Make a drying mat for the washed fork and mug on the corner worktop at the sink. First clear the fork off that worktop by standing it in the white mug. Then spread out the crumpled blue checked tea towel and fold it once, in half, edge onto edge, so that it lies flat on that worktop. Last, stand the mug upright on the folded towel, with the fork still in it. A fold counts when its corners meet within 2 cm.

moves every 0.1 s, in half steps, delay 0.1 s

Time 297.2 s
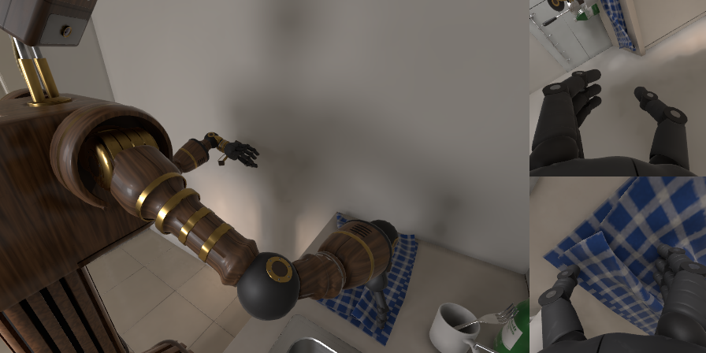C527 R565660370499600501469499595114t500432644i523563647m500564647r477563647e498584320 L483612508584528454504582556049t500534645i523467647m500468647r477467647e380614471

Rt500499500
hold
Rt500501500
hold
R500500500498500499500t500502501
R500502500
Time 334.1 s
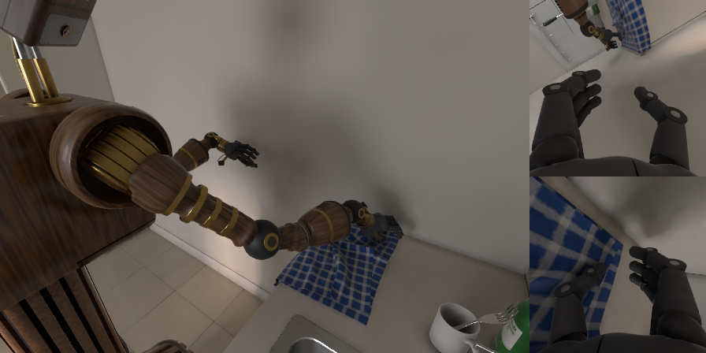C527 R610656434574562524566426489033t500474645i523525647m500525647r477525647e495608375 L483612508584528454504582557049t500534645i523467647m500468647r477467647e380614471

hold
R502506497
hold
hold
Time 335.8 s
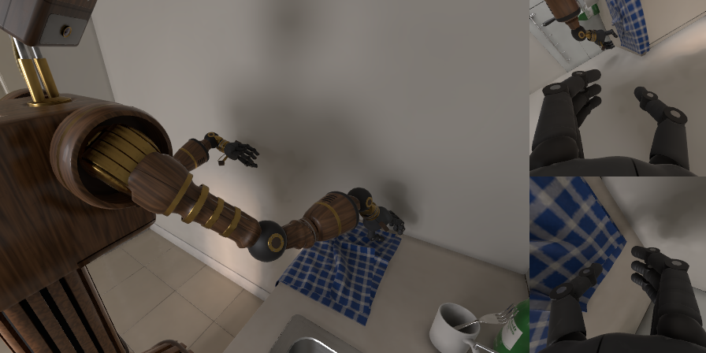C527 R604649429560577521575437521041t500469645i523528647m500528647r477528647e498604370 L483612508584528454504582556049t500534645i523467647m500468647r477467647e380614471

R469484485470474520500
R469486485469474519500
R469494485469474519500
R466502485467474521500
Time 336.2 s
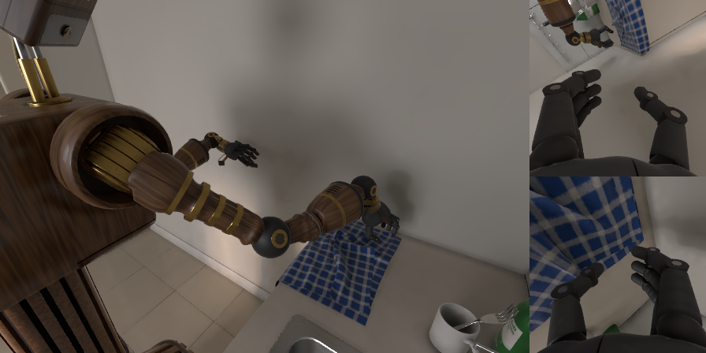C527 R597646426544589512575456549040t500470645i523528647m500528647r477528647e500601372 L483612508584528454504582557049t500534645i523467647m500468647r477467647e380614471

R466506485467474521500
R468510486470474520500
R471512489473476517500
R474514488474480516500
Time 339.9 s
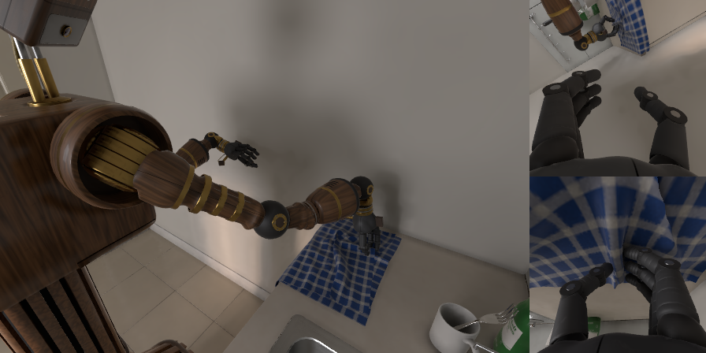C527 R585659419521597485559500581011t500487643i523516645m500516646r477516646e500599383 L483612508584528454504582556049t500534645i523467647m500468647r477467647e380614471

Rt500497502i500501501m500501501r500501501
Rt500508497i500496499m500496499r500496499
Rt500516493i500492497m500492497r500492497
Rt500519490i500490496m500490496r500490496
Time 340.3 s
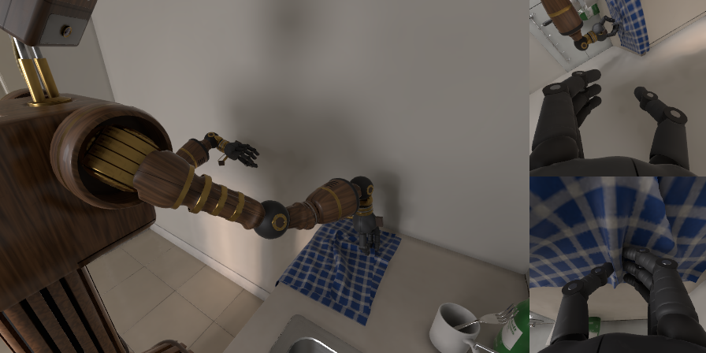C527 R585659419521597485559500581004t500491642i523512645m500513646r477512646e500599383 L483612508584528454504582556049t500534645i523467647m500468647r477467647e380614471

Rt500515493i500492497m500492497r500492497
Ri500494498m500492497r500495498
hold
Rt500510495i500497500m500490497r500498500
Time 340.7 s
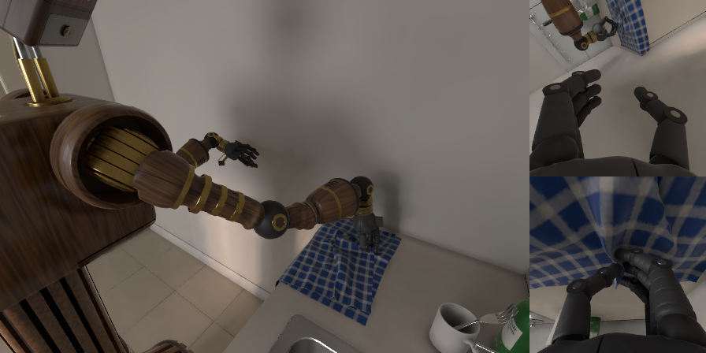C527 R585659419521597485559500581000t500497640i523505643m500513646r477504643e500599383 L483612508584528454504582556049t500534645i523467647m500468647r477467647e380614471

Rr500498500
Rt500510495m500489497
Rt500511495r500498500
R503498500i500497499m500488496
R505498496t500511494r500498499
R509498491t500512494i500497499m500487496r500497499
R513496489i500497499
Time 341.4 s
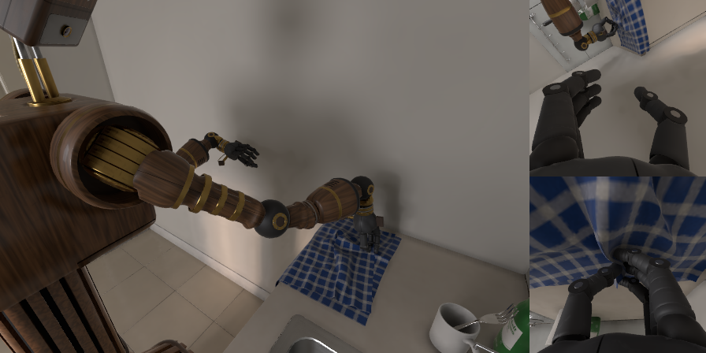C527 R586658419521597485559500581000t500497641i523503643m500514646r477503643e500598384 L483612508584528454504582556049t500534645i523467647m500468647r477467647e380614471

R515494489m500486495
R515496489
R510498493i500498500m500485495
R505498496t500512493
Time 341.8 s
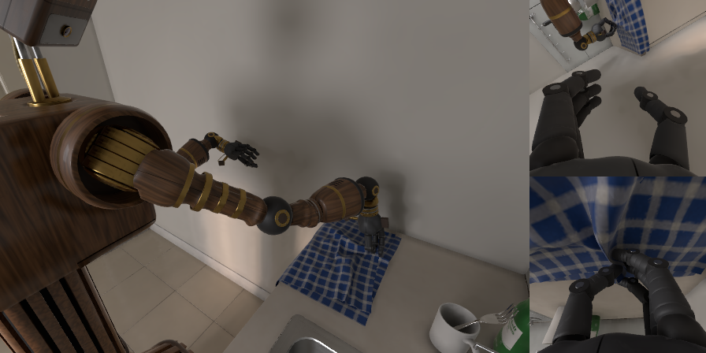C527 R589658416521597485559500581000t500498641i523502642m500515647r477502643e502595384 L483612508584528454504582557049t500534645i523467647m500468647r477467647e380614471

hold
Rr500497500
Ri500498499
Rr500497499
Rt500513493m500484495
hold
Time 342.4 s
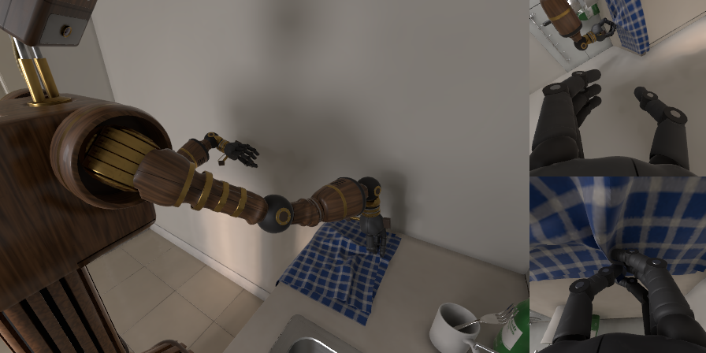C527 R590658416521597485559500581000t500498642i523500643m500515648r477501643e502595384 L483612508584528454504582556049t500534645i523467647m500468647r477467647e380614471

hold
Rm500484494
Rt500507496i500502501m500487495r500501500
R500502500t500495501i500509503m500494498r500508503
Rt500489503i500511504m500497499r500510504
Rt500483503i500514503m500502499r500515503
Rt500483503i500510502m500504499r500510502
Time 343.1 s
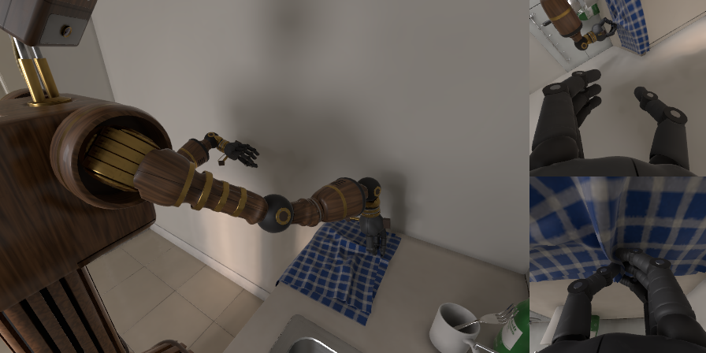C527 R590658416521597485559500581004t500490644i523510646m500513647r477510646e502595384 L483612508584528454504582556049t500534645i523467647m500468647r477467647e380614471

Rt500489501
Rt500496500m500502500r500502500
hold
Rt500498500i500504500m500504500r500504500
R498492499500504500500i500504500r500504500
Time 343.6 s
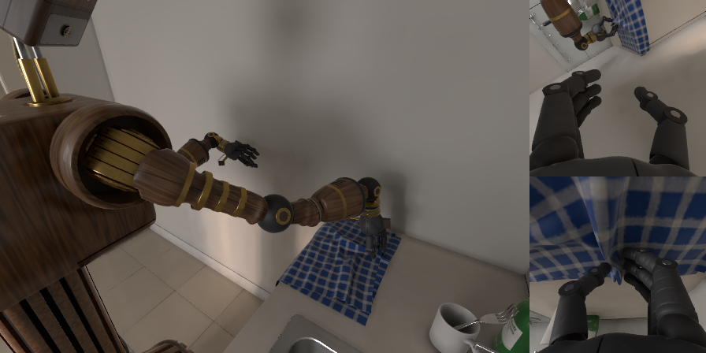C527 R590658416521597485559500581018t500481645i523516647m500517647r477516647e502595384 L483612508584528454504582557049t500534645i523467647m500468647r477467647e380614471

R498482499502508501500t500497500i500505500m500504500r500505500
R496470502505516504500t500496500i500505500m500504500r500505500
R494462505506524505500
R492470511511530505500t500489500i500511500m500511500r500511500
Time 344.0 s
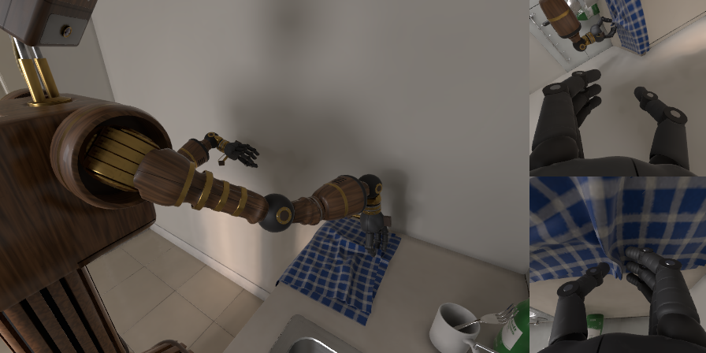C527 R589653417518597486566499575026t500478645i523521647m500521647r477521647e503593384 L483612508584528454504582557049t500534645i523467647m500468647r477467647e380614471

R490482517512536507500t500482500i500518500m500518500r500518500
R486490519511542508500t500475500i500524500m500525500r500524500
R485492521513542509500t500471500i500527500m500527500r500527500
R485494521513540509500t500472500i500528500m500525500r500527500
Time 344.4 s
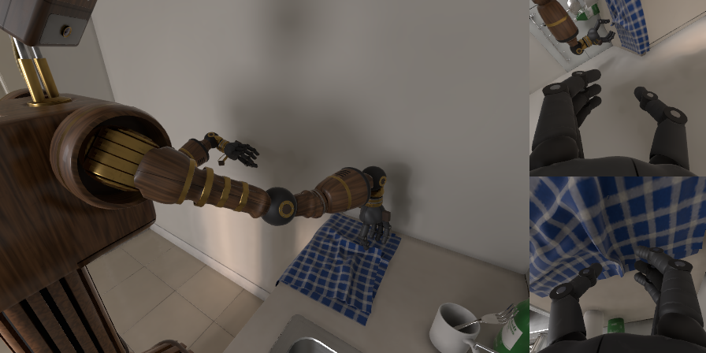C527 R586650421509599491585497552063t500460646i523540647m500541647r477541647e505589387 L483612508584528454504582557049t500534645i523467647m500468647r477467647e380614471

R487492518512540507500m500519499r500519499
R488494516511534505500t500486499i500511499
R491494513508526506500t500493499
R493496510506518505500m500502500
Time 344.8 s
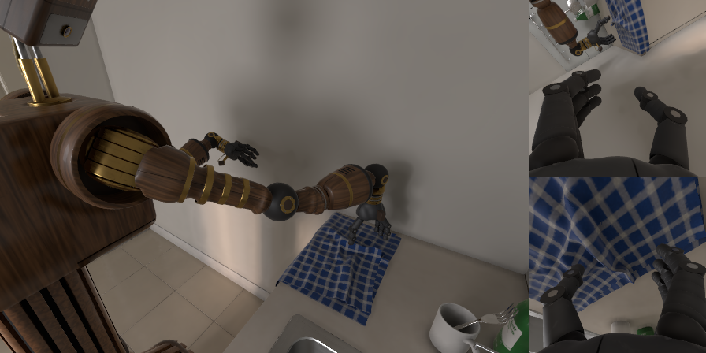C527 R584649425502600498596498527108t500437646i523564647m500563647r477563647e506588388 L483612508584528454504582557049t500534645i523467647m500468647r477467647e380614471

R496498505503510502500
R497498500
R498498499500502500500t500499500
hold
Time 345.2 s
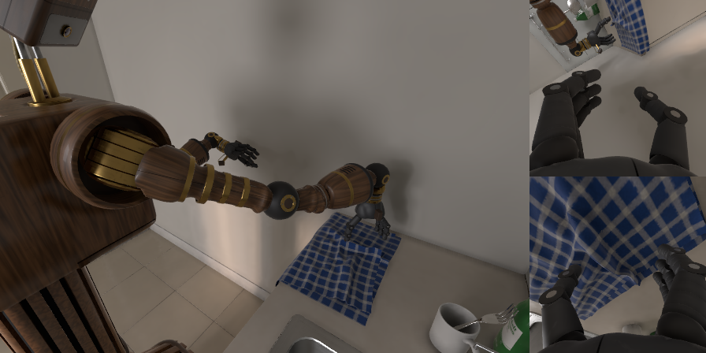C527 R583648426500600500598500520112t500435645i523564647m500564647r477563647e506588388 L483612508584528454504582556049t500534645i523467647m500468647r477467647e380614471

hold
R500498500
L500502500
Re500510497 L500506500e502508501
R500498500e501516496 L498512499e502514501
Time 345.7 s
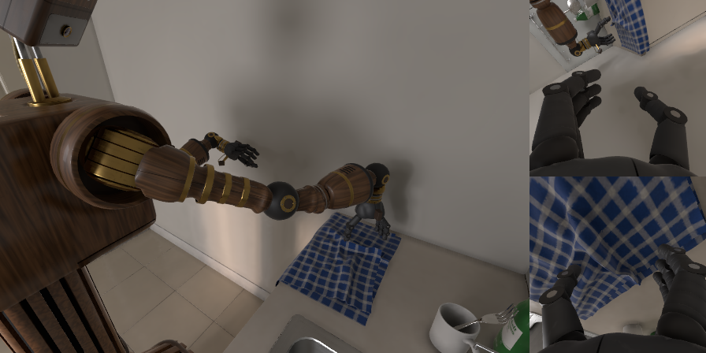C527 R583648426500600500598500519112t500434645i523564647m500564647r477563647e506588387 L484613508584528454504582557049t500534645i523467647m500468647r477467647e380615471

R500498500e501520496 L498518499e500520500
Re504520495 L500522500e500522500
Re504526495 L500528500e499528502
Re504528495 L500530500e502532501
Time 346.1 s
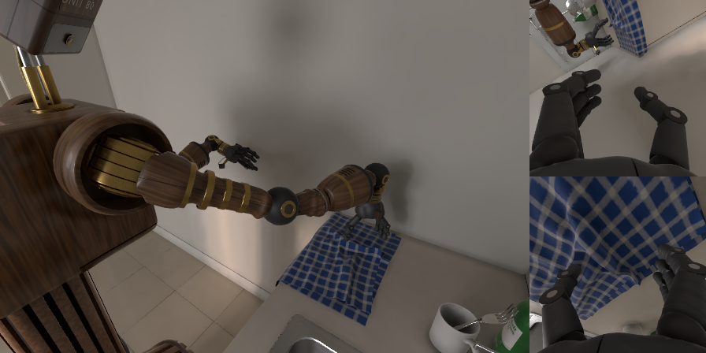C527 R583648426501600500598499519112t500434645i523564647m500564647r477563647e506593387 L483617508584528454504582556049t500534645i523467647m500468647r477467647e380620471

Re502530497 L500534500e500536500
Re505530496 L500536500e500538500
Re504532498 L498538499e502540501
Re506532499 L498540499e500542500
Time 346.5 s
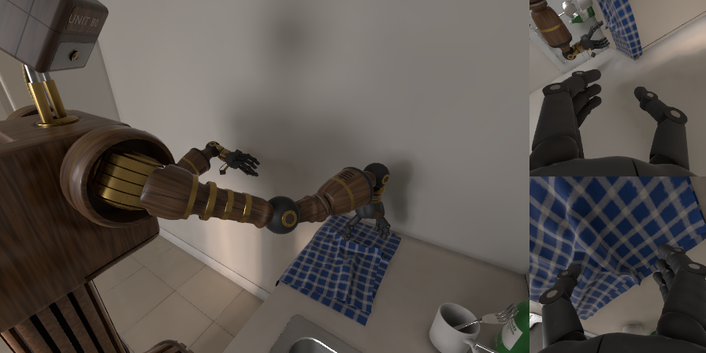C527 R583648426501600500598499519112t500434645i523564647m500564647r477563647e507600386 L484626508584528454504582556049t500534645i523467647m500468647r477467647e380629471

Re506530499 L498542499e500542500
Re504528501 L500540500e500540500
Re506528502 L500538500e500538500
Re506526502 L500538500e500538500
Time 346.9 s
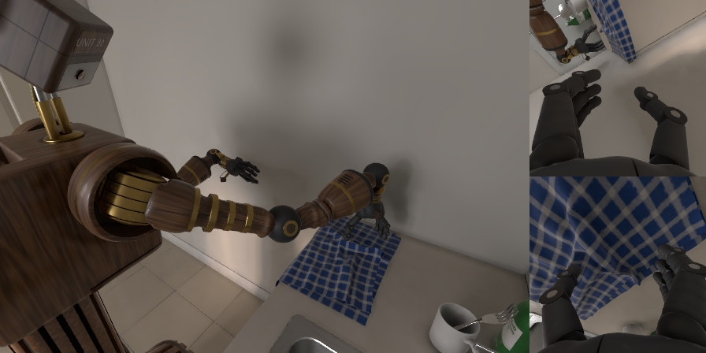C527 R583648426501600500598499519112t500434645i523564647m500564647r477563647e508607386 L484635508584528454504582556049t500534645i523467647m500468647r477467647e380638471

Re506524502 L498536499e500536500
Re506520502 L498532499e500534500
Re503520502 L500528500e502530501
Re503516502 L500524500e502524501
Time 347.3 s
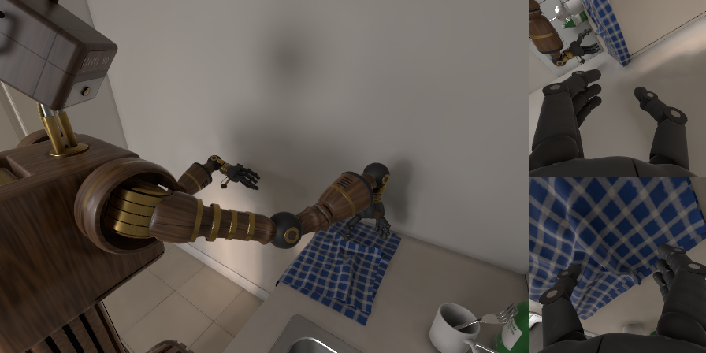C527 R583648426501600500598499519112t500434645i523564647m500564647r477563647e509612387 L483643508584528454504582556049t500534645i523467647m500468647r477467647e380646471

R500500500e502512501 L498518499e500518500
Re502508501 L498514499e500514500
L498508499e500508500
L500502500e500502500
